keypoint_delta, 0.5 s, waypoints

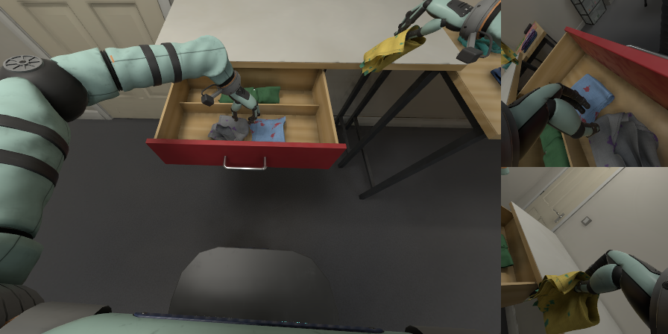R 358 265 480, -29 84 46, -47 -54 69, 0, tips 11 32 106, 14 44 106, 2 44 106. L -29 454 386, -17 98 1, -98 -17 3, 30, tips 13 -18 105, 18 -60 105, 3 -61 105. Base. Head 3 50. Camera 1244, -1 90 43, 100 1 0

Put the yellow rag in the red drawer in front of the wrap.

R386498488534525431518538420t504523491i502486494m501492496 L500500500496499500505501500t500500500i500500500m500501500 B500500500
